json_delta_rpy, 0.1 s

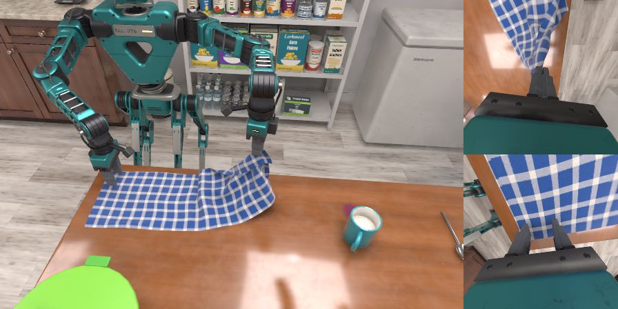R 541 11 35, 0 0 -100, 100 0 0, 44. L 547 472 196, 0 0 -100, -98 20 0, 3. Camera 1163 449 761, -72 -6 -69, -9 100 1

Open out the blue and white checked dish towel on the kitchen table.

{"right": {"position": {"x": 0.5, "y": 0.0, "z": -5.9}}, "left": {"grip": 0.06}}
